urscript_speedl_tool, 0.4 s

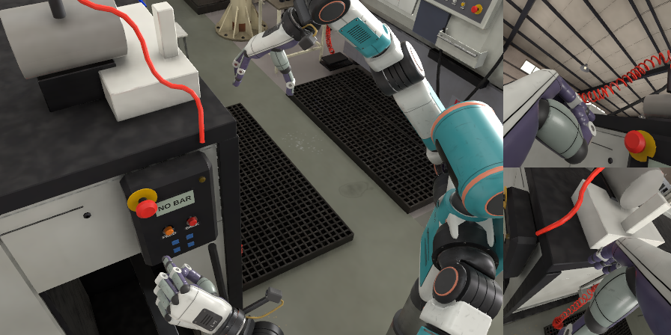R 24 497 759, 0 100 0, -96 0 29, 93, tips 15 -10 122, 21 103 119, 4 105 123, -13 105 119, -28 102 98. L -142 643 425, -61 -6 79, 52 73 45, 0, tips 21 -45 84, 17 -55 121, 6 -37 89, -9 -32 79, -19 -32 71. Camera 2262, 0 70 72, 100 0 0

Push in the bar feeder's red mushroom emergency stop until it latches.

speedl(in_tool([-0.006, 0.004, 0.000, 0.00, 0.00, 0.01]), a=5) # right
rq_move(0) # right
set_thumb([0.000, 0.000, 0.000]) # right
set_index([0.000, 0.000, 0.000]) # right
set_middle([0.000, 0.000, 0.000]) # right
set_ring([0.000, 0.000, 0.000]) # right
set_little([0.000, 0.000, 0.000]) # right
speedl(in_tool([-0.001, 0.001, 0.009, 0.00, 0.00, 0.00]), a=5) # left
rq_move(0) # left
set_thumb([-0.012, 0.129, 0.068]) # left
set_index([0.011, -0.089, -0.007]) # left
set_middle([-0.005, -0.147, 0.074]) # left
set_ring([-0.011, -0.176, 0.097]) # left
set_little([-0.026, -0.159, 0.077]) # left
